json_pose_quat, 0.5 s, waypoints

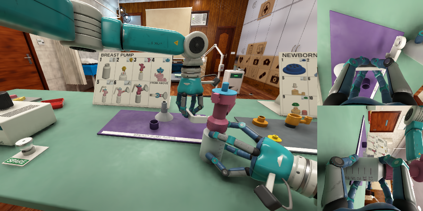R 438 79 56, 18 98 -5, 70 -9 71, 64, tips 0 -43 122, 35 0 123, 0 35 123, -41 0 122. L 529 194 60, -1 -4 -100, -5 -100 4, 11, tips 0 12 122, 12 0 122, 0 -13 122, -12 0 123. Base. Head 36 23. Camera 152 54 255, 75 54 -39, 58 -81 0
{"right": {"position": [0.438, 0.079, 0.056], "rotation": [0.204, -0.337, -0.642, -0.658], "gripper": 0.064, "thumb": [0.000, -0.043, 0.122], "index": [0.035, 0.000, 0.123], "middle": [0.000, 0.035, 0.123], "ring": [-0.041, 0.000, 0.122]}, "left": {"position": [0.529, 0.194, 0.060], "rotation": [0.022, 0.999, -0.028, -0.005], "gripper": 0.011, "thumb": [0.000, 0.012, 0.122], "index": [0.012, 0.000, 0.122], "middle": [0.000, -0.013, 0.122], "ring": [-0.012, 0.000, 0.123]}, "base": [0.000, 0.000, 0.000], "head": [0.620, 0.401]}

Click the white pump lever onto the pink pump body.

{"right": {"position": [0.438, 0.080, 0.055], "rotation": [0.204, -0.338, -0.641, -0.658], "gripper": 0.049, "thumb": [0.000, -0.029, 0.120], "index": [0.012, 0.006, 0.116], "middle": [0.007, 0.012, 0.115], "ring": [-0.022, 0.008, 0.118]}, "left": {"position": [0.490, 0.176, 0.140], "rotation": [0.311, 0.931, 0.135, -0.136], "gripper": 0.000, "thumb": [0.000, -0.004, 0.112], "index": [-0.012, 0.000, 0.106], "middle": [0.000, 0.010, 0.107], "ring": [0.012, 0.000, 0.106]}, "head": [0.618, 0.401]}
